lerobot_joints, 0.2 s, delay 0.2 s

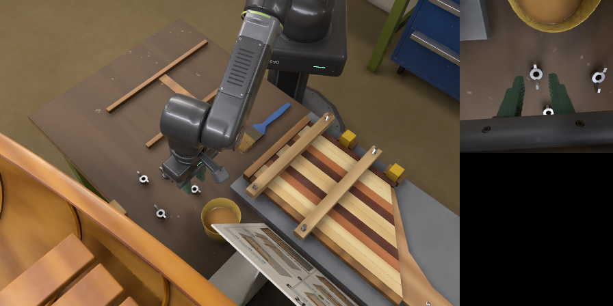R joints 15 53 66 0 61 -71, 631 -217 45, 0 0 -100, 83 -56 0, 30. Torso joints 447. Base. Camera 1040 -97 846, -52 -6 -85, -14 99 2
{"j1.pos": 14.7, "j2.pos": 52.9, "j3.pos": 65.8, "j4.pos": 0.2, "j5.pos": 61.0, "j6.pos": -71.1, "grip.pos": 27, "t1.pos": 447.4, "forward.pos": 0.0, "left.pos": 0.0, "turn_left.pos": 0.0}

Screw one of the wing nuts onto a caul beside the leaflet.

{"j1.pos": 14.7, "j2.pos": 55.1, "j3.pos": 66.5, "j4.pos": 0.2, "j5.pos": 58.1, "j6.pos": -71.1, "grip.pos": 27, "t1.pos": 447.5, "forward.pos": -0.1, "left.pos": -0.1, "turn_left.pos": 0.0}
